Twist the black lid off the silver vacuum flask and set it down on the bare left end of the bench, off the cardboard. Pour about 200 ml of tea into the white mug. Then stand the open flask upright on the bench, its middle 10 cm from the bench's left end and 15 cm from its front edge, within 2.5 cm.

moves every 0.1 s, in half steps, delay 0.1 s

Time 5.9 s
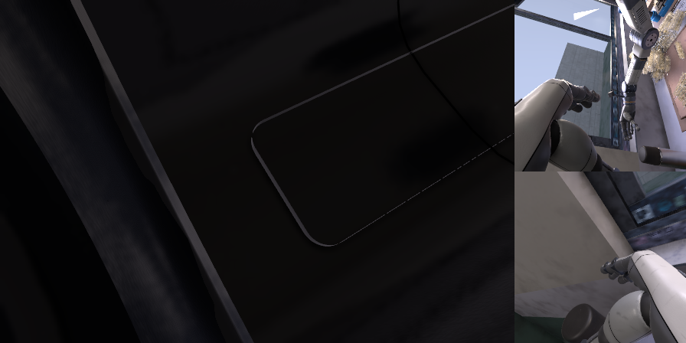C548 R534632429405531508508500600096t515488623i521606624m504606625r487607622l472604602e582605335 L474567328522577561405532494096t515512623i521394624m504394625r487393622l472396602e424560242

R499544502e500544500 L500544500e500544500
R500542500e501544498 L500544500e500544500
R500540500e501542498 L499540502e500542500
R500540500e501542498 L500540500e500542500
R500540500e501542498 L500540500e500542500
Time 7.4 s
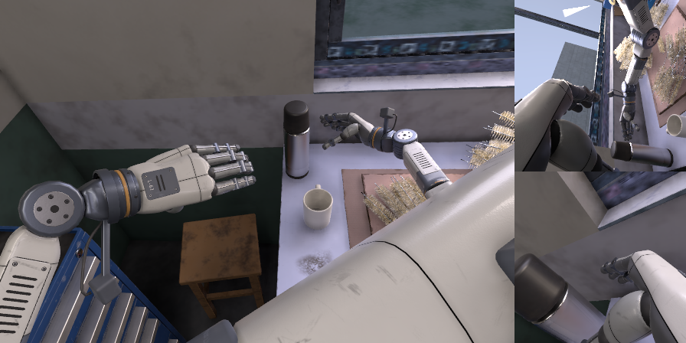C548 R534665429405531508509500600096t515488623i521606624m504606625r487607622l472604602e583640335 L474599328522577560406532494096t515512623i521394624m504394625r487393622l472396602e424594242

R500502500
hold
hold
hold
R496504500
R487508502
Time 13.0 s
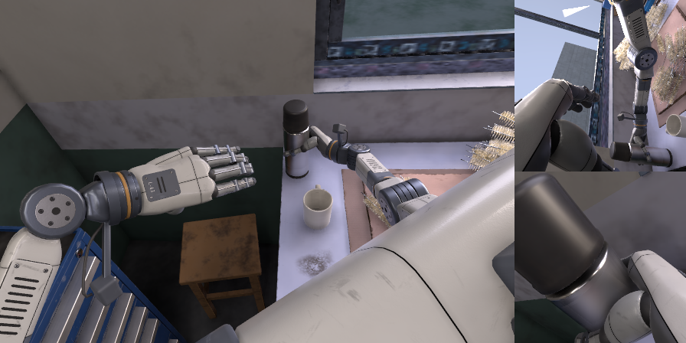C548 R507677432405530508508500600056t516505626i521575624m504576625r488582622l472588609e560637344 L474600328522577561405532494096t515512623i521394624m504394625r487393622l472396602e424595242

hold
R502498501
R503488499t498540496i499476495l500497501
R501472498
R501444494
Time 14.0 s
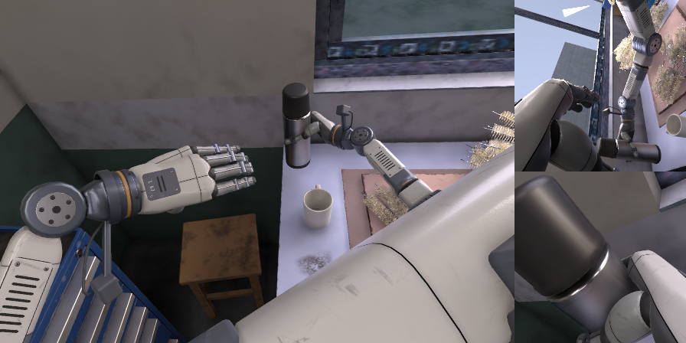C548 R508658427405531505505500600055t514505626i520575624m504576625r487582622l472590609e576641338 L474600329522577560406532494096t515512623i521394624m504394625r487393622l472396602e424595242

R490438430499474502500e550486489 L515502502492508507500
R489452418500470500500e544490484 L521504503489510512500
R491468412502468501500e537496480 L526504503486512513500
R489480406501466503500 L528504504483516513500
R488490403500464500500t499539497i501476495m501486496l502496501 L529504505482516515500
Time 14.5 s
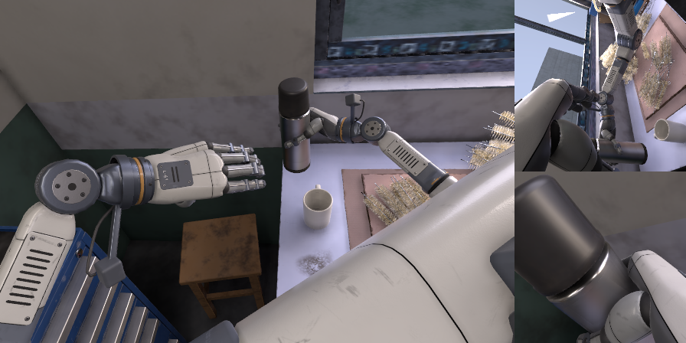C548 R505644407407531483482500598055t514505626i520575624m504576625r487582622l472590609e590638334 L478601329521583552403525499096t515512623i521394624m504394625r487393622l472396602e425591250

R489492402500462500500 L531504506484516516500
R491494403502464501500 L531504506484516516500
R490496400502464501500 L532504504482516515500
R491496403499464502500 L532504504483516513500
R491496403499464502500t502539497 L531506506485516514500
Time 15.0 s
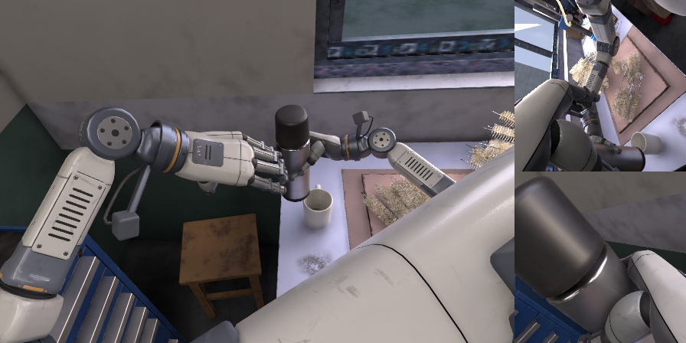C548 R503644382416531457454500589056t512505626i521575624m504576625r488582622l473590609e595640327 L485602330516592536401513510096t515512623i521394624m504394625r487393622l472396602e431585264

R490500404500464500500 L531506506485516514500
R491506407500464500500 L530508508483514513500
R493516408500462500500 L529510510484514512500
R492526413502464501500 L528514511485516510500
R492532417502466501500t503539497i500477495l500495501 L529514514486516508500
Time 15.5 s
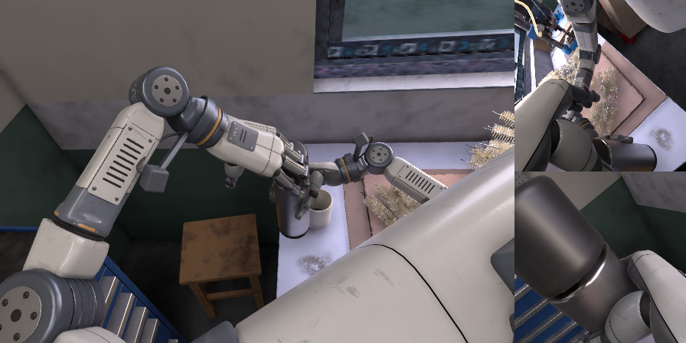C548 R501647352437531429425500566056t513505626i521575624m504576625r488582622l473590609e597642323 L494605332507598518403503524096t515512623i521394624m504394625r487393622l472396602e442580278

R494534423500468500500 L529514514486516508500
R496528435501472498500 L529516514486516508500e554488538
R496518454501480498500 L527516513489514507500e551484532
R499508474503490499500t503539497l500495501 L521512512490510506500e544488523
R500502488502496501500 L516508509494508503500e536492518
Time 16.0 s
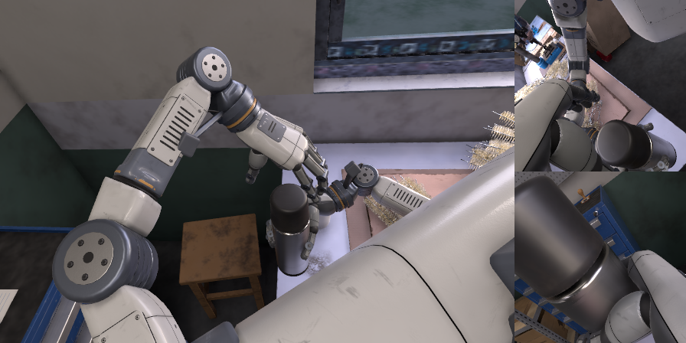C548 R501655333458530414410500544056t513505626i521575624m504576625r488582622l473588609e594645321 L501609335502600504408500538096t515512623i521394624m504394625r487393622l472396602e455577288

L509504505496506502500e523490508
R500498500501500498500 L504502500
hold
hold
R500496500503500499500
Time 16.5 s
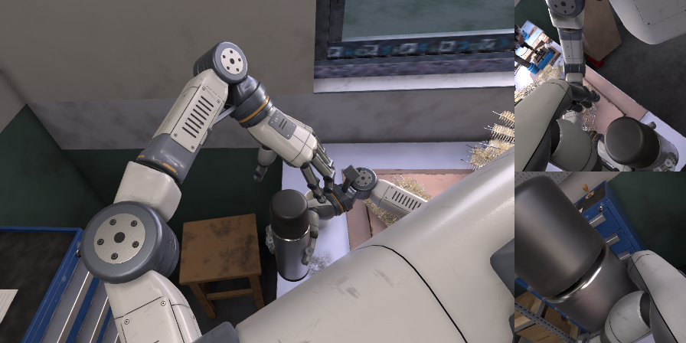C548 R500656331460530414409500543056t514505626i521575624m504576625r488582622l473588609e594646320 L504610337500600500410500543096t515512623i521394624m504394625r487393622l472396602e461575291

Rt504539497l499496501
L500500500
L500504500
R500498500500500500500 L499510497
R498496499499500502500 L499526495
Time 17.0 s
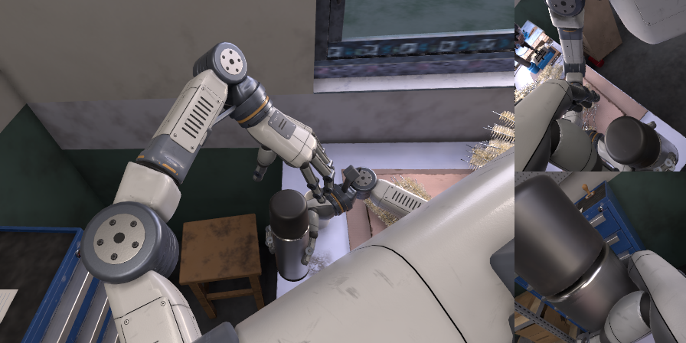C548 R500656331460531414409500542056t515505626i521575624m504576625r488582622l472588609e594646320 L503610337500600500409500542096t515512623i521394624m504394625r487393622l472396602e461576291

R498496499499500502500 L497542494
L498552496
L499556497e487526499
L501550498e491520499
L500540500e494516499
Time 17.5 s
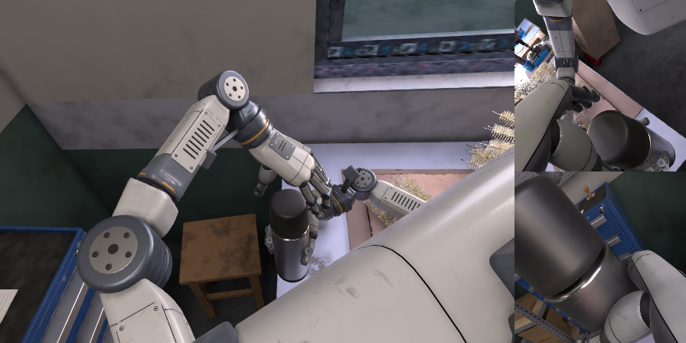C548 R500656331459529414409499543056t515505626i521575624m504576625r488582622l472587609e593646320 L503622336500600500409500542096t515512623i521394624m504394625r487393622l472396602e457582290

L500526500
L500512500
hold
hold
Lt500496501i500505501m500505500r500505500l500503502
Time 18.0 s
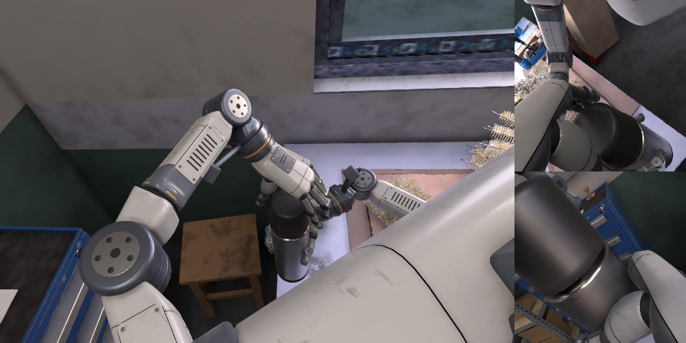C548 R500656331459529414409499543056t515505626i521575624m504576625r488582622l472587609e593646320 L503628336500600500409500542096t515512623i521394624m504394625r487393622l472396602e456584290

hold
Li500507501m500505500r500505500l500503502
Lt500493500i500506500m500505500r500505500l500504502
Lt500494500i500505500m500505500r500505500
Lt500494500i500504500m500505500r500505500l500503502
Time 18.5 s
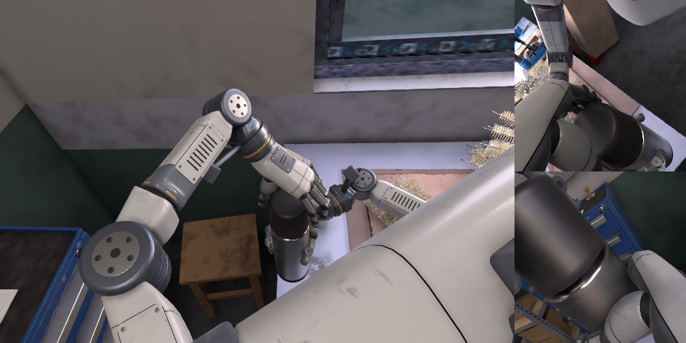C548 R500656331459529414409499543056t515505626i521575624m504576625r488582622l472587609e593646320 L503628336500600500409500542093t515508624i521401626m504399625r488399622l472399604e456584290

Lt500495500i500505500m500505500r500505500
Lt500494500i500505500m500505500r500505500l500502501
Lt500494500i500505500m500505500r500505500l501505502
Lt500494500i500505500m500505500r500505500l500505502
Lt500499500i500505500m500505500r500505500l500505502
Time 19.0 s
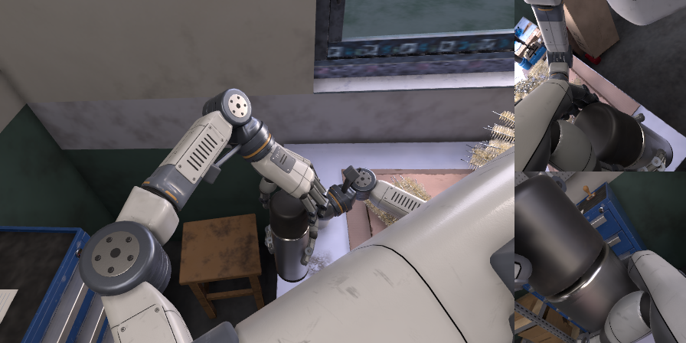C548 R500656331459529414409499543056t515505626i521575624m504576625r488582622l472588609e593646320 L503628336500600500409500542074t515497624i521410625m504408625r488407622l472405607e456584290

Li500499500m500505500r500505500l500505501
Li500499500m500505500r500505500l500505500
Rt502540497i499477496l501496501 Lm500505500r500505500l500504500
Lt500491501i500504500m500502500l500502500
Lt501471498i500514500m500506499
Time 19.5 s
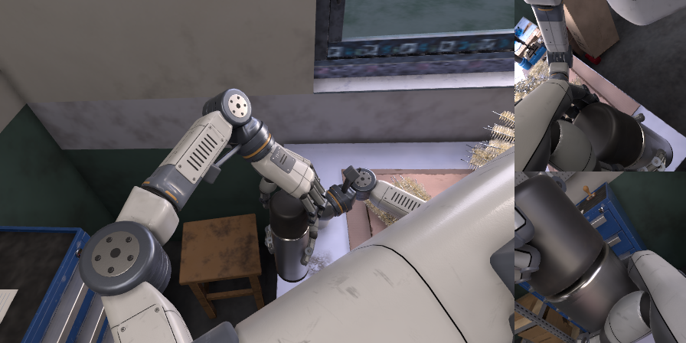C548 R500656331459529414410499543056t515505626i521575624m504576625r488582622l472587609e593646320 L503628336500600500409500542071t515498624i521410625m504413625r488414622l473414609e456584290

Lt503453491i499523498m500511498
R500496500500500500500 Lt503449487i499526497m500514497
Li499528496m500517497r500502500l500502500
Li499529496
hold
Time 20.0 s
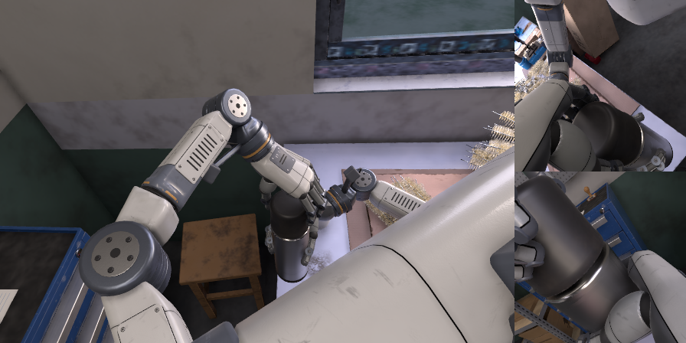C548 R500656331459529413409499542056t514505626i520576625m504576625r487582622l472588609e593646320 L503628336500600500409500542065t515493625i521412625m504413625r488417622l473415609e456584290

R500498500
hold
hold
L501500498500494500500
R500498500501502498500 L501500498500486500500
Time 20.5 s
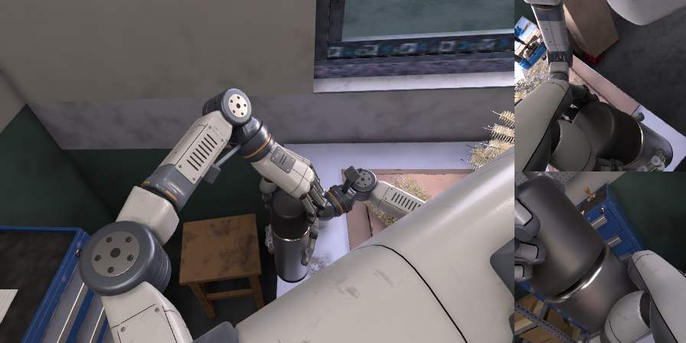C548 R500656331459529413410499543056t514504626i520576625m504576625r487582622l472588609e593646320 L503628336500600500409500542065t515492625i521412625m503413625r488419622l473417609e456584290

R497496501501508498500 L503498499501464498500
R497496501501516498500 L503498499501442498500
R497496501501520498500t505540497m500487496r500493500l499496501 L503498499501428498500t512452487m500519496r500507499e447482456
R498498499502522497500 L502498504501418498500t521452487i496527496m499520496r500508499
R499498502502524497500 L502496501501416498500t525454488
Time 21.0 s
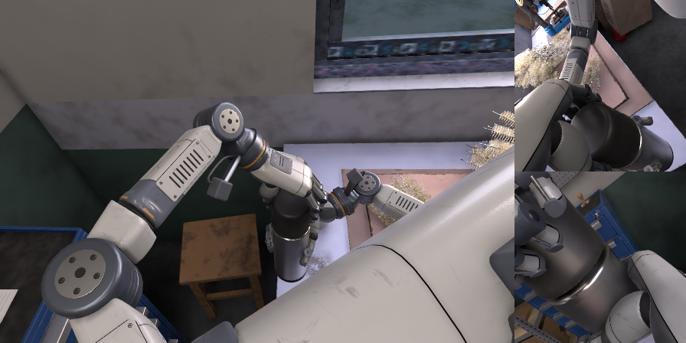C548 R500655331452528417413499549056t511504625i520575625m504576626r488582622l473589609e595646317 L503628335499600500400499507062t500490623i525414625m505413625r488419621l473417609e447583284

R498498503501526498500 L502496501501416498500t529455488i493528496r500497501e468452452
R497498505501528498500 L505496496501416498500t527457487i494529495m499511498r500495501
R498498508498526496500t513541498i499480496l497492502 L508498493499418497500t523455482i497536491m500511499r500506500l500509500e506414462
R498498508494522494500t511546497i499479494r500493499l499494502 L515498490498424496500t511458482i500530492m500511499r500507499l500514500
R495498509492520493500e516490493 L518500489498428496500t510461482i502525493m500512498l500514500
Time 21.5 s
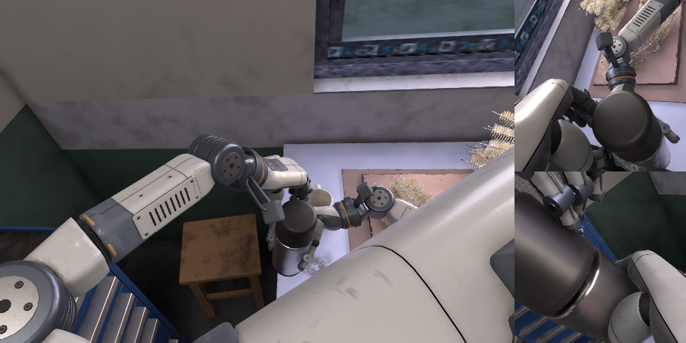C548 R499655331436529429425495565056t503501624i522571625m504575625r488582622l474592608e600647307 L502628337499600501422500437026t510471622i518429624m504431622r488421622l473419609e441569272

R495500509492518491500e516488500 L520500489499434497500t510465483i502521494m500510499r500506499l500510500
R496500507493516489500e514488503 L515500490498436499500t512478489i501520493m500508499l500508500
R496500507493514489500t515545498m500489496r499494499e515486506 L512502491498436499500t511485494i499520493l500506500e595422495
R496500507492516486500 L512502491497432501500t511485493i499519493m501510497r500504500l500505500e570458506
R496500507490516485500 L513502494497428501500t512485492i499518493m501511496l500504500e541492521
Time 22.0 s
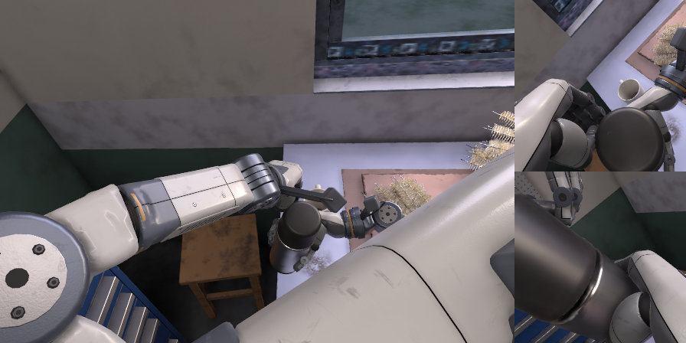C548 R498655332423527442438492578055t499502623i523570624m505575625r489583622l475595607e602647299 L502627337501600501475501403000t507446614i521442623m504439623r488432620l472437609e459545268

R496500507495516485500 L516502493499424502500t511485492i500516493m501514495r500503500l500504500e534508533
R498502508497516485500 L517504494499422502500m500516494r500503500l500504500e533518547
R499502506502514485500 L518508492499422502500t509492497i499514494r500503500l500504500e530534556
R499502506505512482500 L515510490498422503500t509494497i500515494m500518493r500503500l500503500e529548563
R500500504505510482500 L513510489498422503500t509495498r500503499l500503500e529558565
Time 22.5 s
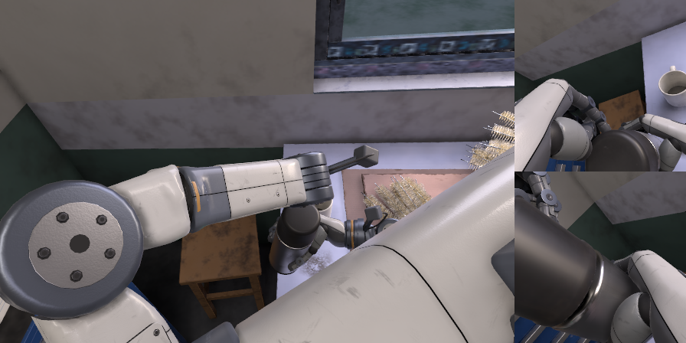C548 R497655334412521457456498590054t496503622i523569624m505575625r489584622l476596606e604646292 L502626338502600501544500410000t510434609i521449621m504438626r488437620l472443610e465548276

R501498503503508483500 L513510489499428502500t508495497i498516492m501520492r500503499l500503500e529562563
R501498503500506484500 L513512489499446502500i501517492r500503500e524552546
R498498503496502486500 L510510490496464502500t509495498i501516493m502516494r500501500e521540533
R499494502493498489500 L510510490496484502500t504512509i500500501m503504498r500491503l497489502e515522518
L513508489497496501500t498547518i501470507m501480502r499472504l496474502e509508508
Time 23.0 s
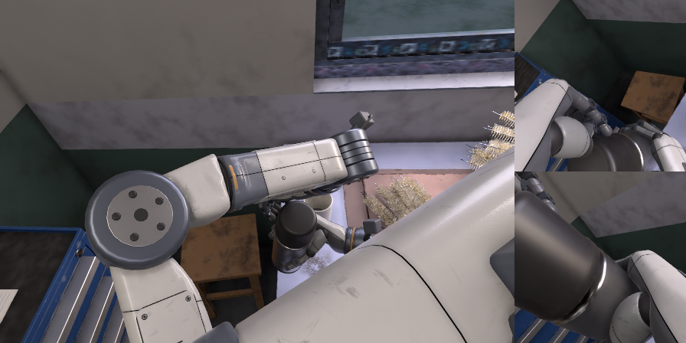C548 R497656335408526470468494594054t499503623i522570624m505575625r489584622l474594607e604646286 L502626338501600501586500448000t512432609i521452622m501441626r487441620l472447610e469561289

Lt498566516i501450503m500465501r499464502l500455494e508506507
Lt500573514i501458502m500464500r501471500
Lt504577502i499469497m502478499r501481498l503478493
R500492507505502499500i498482495r498494499 L504500498500500500500t504546501i499519499m502520498r501521498l502519502
Lt502540499m502524499r500523499l500521505
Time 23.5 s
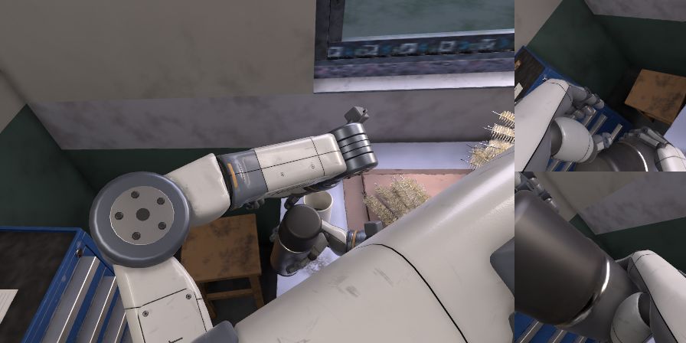C548 R498657333408526469467497594054t497504622i523570624m506576625r490586622l475596606e605644286 L501626339500600502587501452042t516461625i522404627m502405627r488402623l471401605e468562289

R498482515 Lt495522496m501523498r499521500l500520503
Rt511543498i498479494l499492503 Lt494506498i500509498r500510499l501509500
L500504493t493501499
Rt506542497m500487496r501494500l501493502 Lt492495500
Rt505543497l501498501 Lt491492500
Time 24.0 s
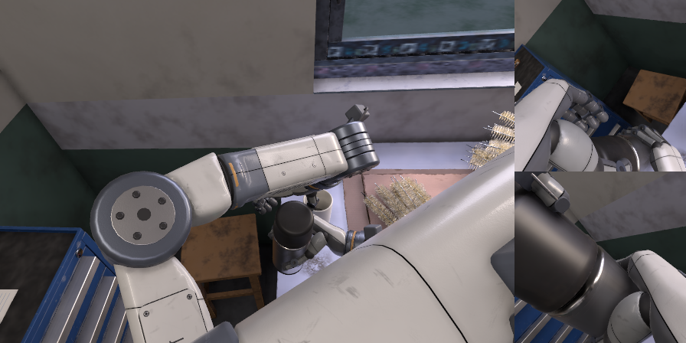C548 R497656335407526473470492595055t504505624i522573624m504576626r487585622l473595607e604645286 L502625339501600503588500452049t525495624i521430626m504430625r487429622l472427609e468562289

Lt490490500
Rt505542497l501492503 Lt488488500
Rt505541497l501498501 Lt487486499
Lt486486499
Lt487486498
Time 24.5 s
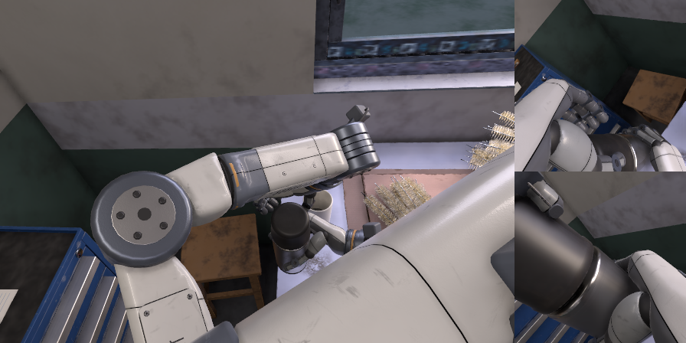C548 R497657335408528472469494595055t501505624i521573624m504576626r488584622l473598606e603645285 L502625339502600503588500452039t519485624i521430626m504431625r488430621l472428609e469562289

Lt489493499i500495500m500494500r500495500l500495500
L496500495t490507499i500483500m500482500r500483500l500484500
Rt506540498 L496496495t491513500i500485501m500487501r500481500l499481499e495508501
L496486495t492511499i500490500m500490500r500489500l500491499
L496476495t492522498i500485499m500485500r500486500l501491497
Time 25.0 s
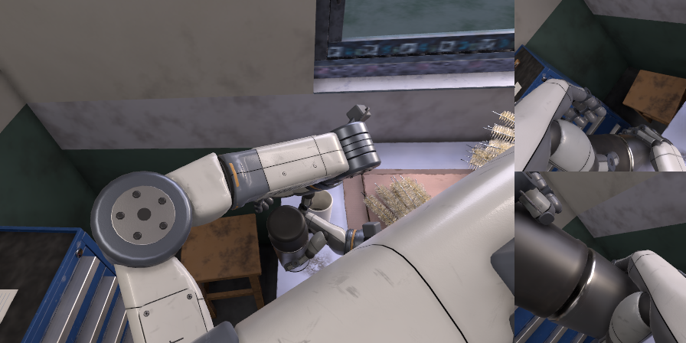C548 R498656335408528472469494595054t498505623i521573624m504576626r488584622l475600604e603646285 L502625339501600503588500452052t513484625i521417626m504417626r487415622l472413610e468562289

L498466496t493530494i500479498m500477499r500485500l501488495
L499462497499504502500t495530492
R500496500499496502500l500494503 L499466497499514502500t501519494r500491499l500491495
R501496498498492499500 L499474497499528502500t508501501m500497500r500495500l499495497
R503496499497486498500 L501484498499548502500t508493504
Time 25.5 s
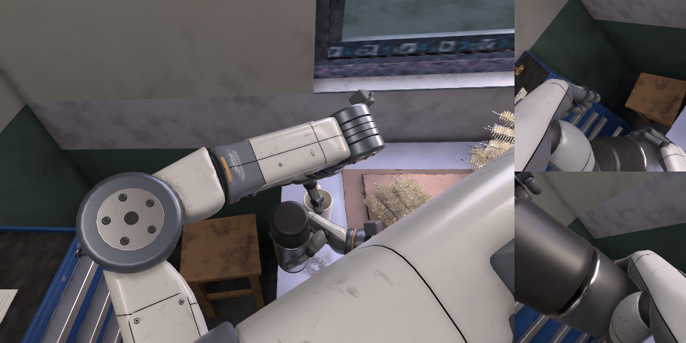C548 R498656335408526471468494595055t498505623i521573624m504576626r488584622l473599605e604645287 L502617339501600502585501448096t507520618i521394624m504394625r487397622l473399604e467560287

R504498498495478497500 L501492498499566502500r500498500
R504500498493474496500 L502498497499576502500t503495502
R503498499493472496500t505541497l502494503 L500498496501576503500t501498501e438516467
R503496499494472499500 L502498497501576503500
R504498500494472499500 L502498497499578502500
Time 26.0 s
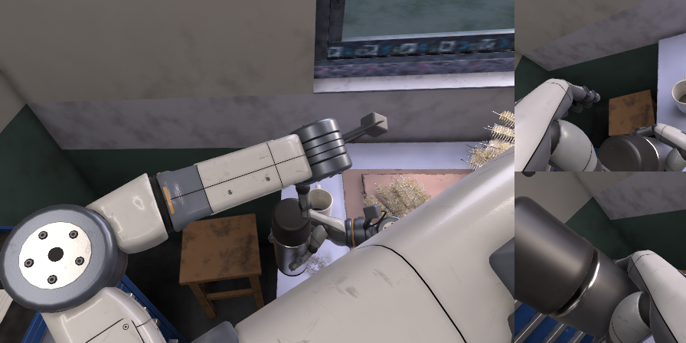C548 R498656334416525452450500587055t498505623i521573624m504576626r488584622l473599605e608642300 L502615338500600501542501409096t515513622i521394624m504393625r487393622l472399604e453562280

R504498498495472497500 L499498497499578502500
R503498499495470497500l501496502 L499498497499578502500
R501498498493470496500 L502498497499578502500e466538483
R502498501493472496500 L502498497499578502500
R502498501495472497500l501493503 L499498497499578502500
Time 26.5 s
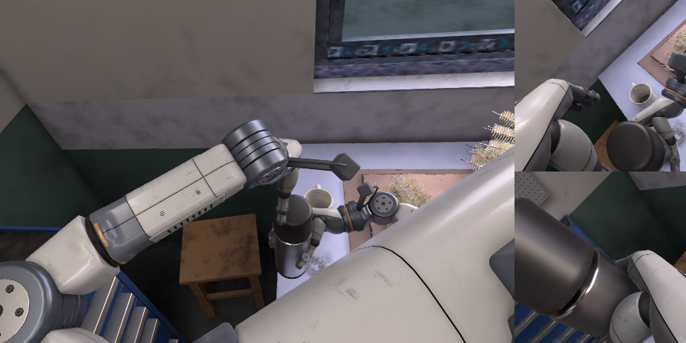C548 R499656333433522429428506570054t497506623i521573624m504576626r488584622l473599605e604643310 L503614338500600500470500405096t515512623i521394624m504393625r487393622l472398604e441572273

R503498499495472497500 L499500497499578502500
R500496500495472497500 L501500498499580502500
R500496500495472497500 L501500498499578502500
R500496500494472499500t505540497l501492503 L502500497500578500500
R500498500494472499500 L502500497500580500500
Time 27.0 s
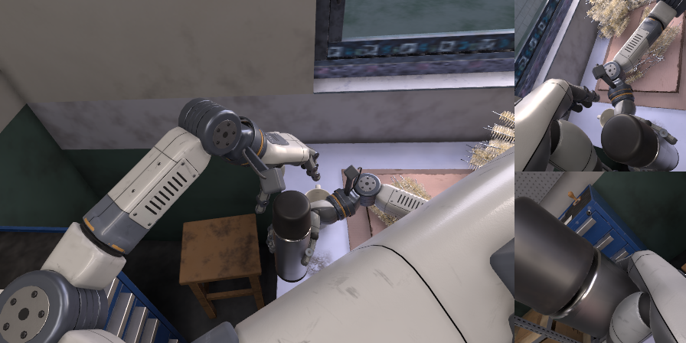C548 R500655332454518413413511548054t498506623i521573624m504576626r488584622l473599605e596644321 L503614337499600499414499448096t515512623i521394624m504393625r487393622l472398604e441583278

R500498500497478498500 L502500497501578503500
R500498500499486497500t503540497r500495499l502491504 L502500497501578503500e552496541
R500496500499492497500 L502500497499576502500e558478540
R500496500500498500500 L501500498499568502500e555464529
Rt503540497l503493502 L501498498499550502500
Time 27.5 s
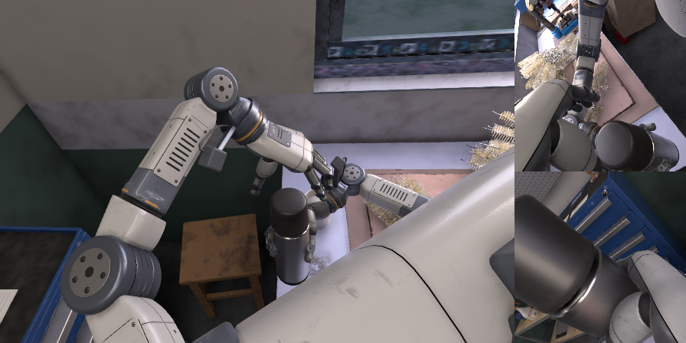C548 R501655331471514405406514531054t498505623i521573624m504576626r488584622l473597606e590644327 L503614336499600499402499519096t515512623i521394624m504393625r487393622l472398604e453585289

R500498500 L501498498500528500500e526478510
Rt503540497l502495502 L500500500500512500500
Rl501485505
hold
Rt505540498i500477494l501493503
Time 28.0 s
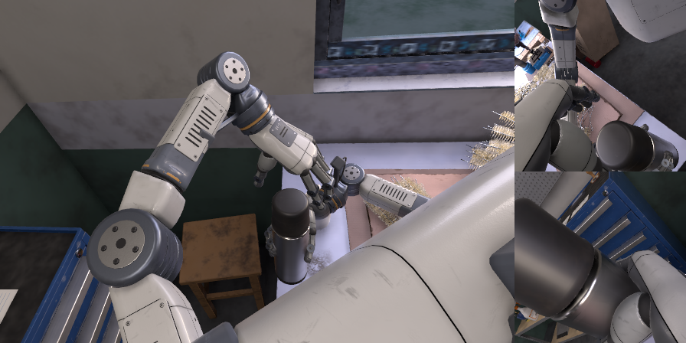C548 R501655331471514405406513531054t496506623i521573624m504576626r488584622l474598605e590644327 L503614336499600499410499544096t515512623i521394624m504393625r487393622l472398603e460580292

Rt504541497l503494502
hold
hold
R499496497
hold
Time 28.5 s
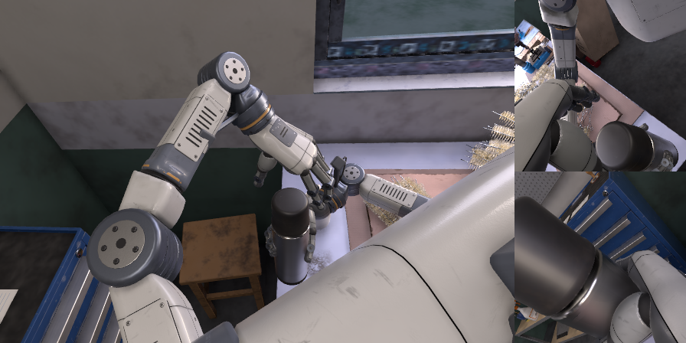C548 R501655331471514405406513531054t497505623i522573624m504576626r488584622l474598606e590644327 L503614336499600499410499543096t515512623i521394624m504393625r487393622l472398603e460580292

R500496500
hold
hold
R502498501503500499500 L501502498
R501498503505500499500t505540497m501487495l500493503 L499510497e495496497
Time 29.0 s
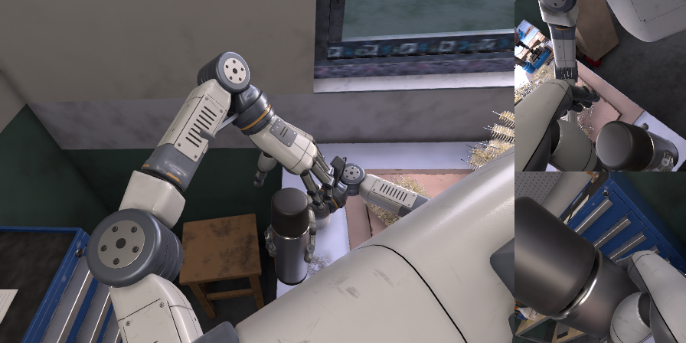C548 R501655331471514405406513531054t497505623i522573624m504576626r488584622l474598606e590644327 L503614336499600499410499543096t515512623i521394624m504393625r487393622l472397603e460580292

R501498505509500496500 L497526498501498498500e487500495
R502496508511500497500 L497538498502498497500e480514491
Rl502491504 L498550499e484526496
L500554500e489530499
R500498500503500499500 L500548500e492524498
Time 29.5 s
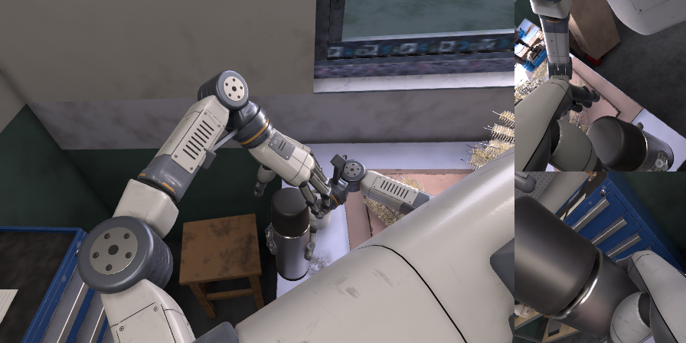C548 R501656333471519406406513532054t497506623i522573624m505576626r488584622l473598605e590643328 L503620336500600500409500542096t515512623i521394624m504393625r487393622l472397603e457582291

L500534500
L500518500
hold
hold
Lt500490501i500505501m500505500r500505500l500504502
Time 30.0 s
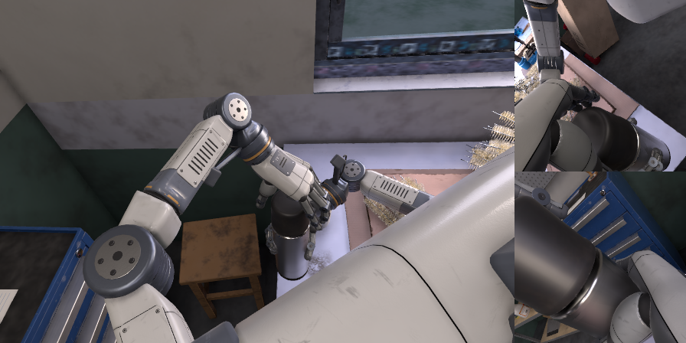C548 R501656333471520406406513532053t497506623i522573624m505576626r488584622l474597606e590643328 L503630336500600500409500542096t515512623i521394624m504393625r487393622l472397603e456586291

L500500500
Lt500491501i500507501m500505500r500505500l500504502
Lt500493500i500506500m500505500r500505500l500505502
Lt500493500i500505500m500505500r500505500l500505502
Lt500493500i500504500m500505500r500505500l500505502
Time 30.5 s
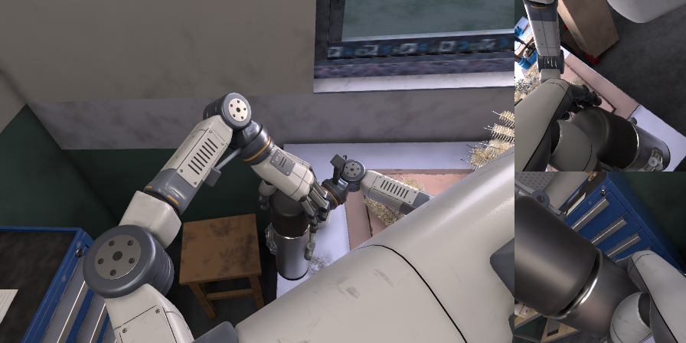C548 R501656333471520406406513532053t497506623i522573624m505576626r488584622l474597606e590643328 L503630336500600500409500542086t515501624i521402626m504399625r487399622l473405607e456587291

Lt500493500i500505500m500505500r500505500l499506501
Lt500498500i500505500m500505500r500505500l499504500
Li500505500m500505500r500505500l500503500
Li500505500m500505500r500505500l500499499
Rt506539498r499494499 Li500505500m500505500r500505500l499497498
